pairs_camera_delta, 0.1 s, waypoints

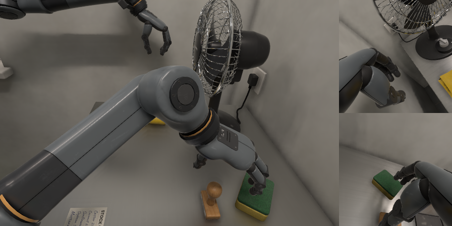R 113 114 395, 3 71 70, 97 15 -19, 92, tips 17 -8 123, 29 101 125, 6 101 125, -17 101 121. L -50 -232 718, -6 83 55, -100 -2 -8, 30, tips 17 -24 123, 26 -70 125, 6 -70 124, -15 -70 121. Camera 403, 6 -84 -55

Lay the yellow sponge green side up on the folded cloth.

R: position x=+49 y=+13 z=-4 rotation rx=-0.2 ry=+10.2 rz=+8.2 grip=+1 thumb thumb_x=+0 thumb_y=+0 thumb_z=+0 index index_x=+0 index_y=+1 index_z=+0 ring ring_x=+0 ring_y=+0 ring_z=+0 | L: position x=+0 y=+0 z=+0 rotation rx=-0.2 ry=-0.1 rz=-0.1 grip=+1 thumb thumb_x=+0 thumb_y=+1 thumb_z=+0 index index_x=+0 index_y=+0 index_z=+0 middle middle_x=+0 middle_y=+0 middle_z=+0 ring ring_x=+0 ring_y=+1 ring_z=+0
